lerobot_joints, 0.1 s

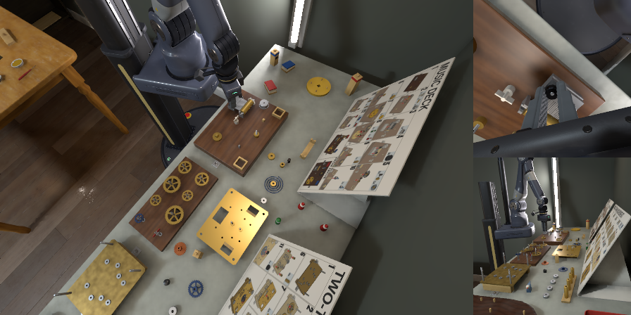R joints 30 24 132 0 24 114, 264 -115 64, 1 -1 -100, -59 81 -1, 16. Torso joints 505. Base. Camera 470 -598 720, -18 39 -90, 96 27 -8
{"j1.pos": 29.5, "j2.pos": 23.7, "j3.pos": 131.6, "j4.pos": -0.2, "j5.pos": 24.1, "j6.pos": 114.3, "grip.pos": 14, "t1.pos": 505.0, "forward.pos": 0.0, "left.pos": 0.0, "turn_left.pos": 0.0}

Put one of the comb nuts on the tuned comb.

{"j1.pos": 29.6, "j2.pos": 23.5, "j3.pos": 131.7, "j4.pos": 0.1, "j5.pos": 24.1, "j6.pos": 142.9, "grip.pos": 8, "t1.pos": 505.1, "forward.pos": 0.1, "left.pos": 0.0, "turn_left.pos": 0.0}
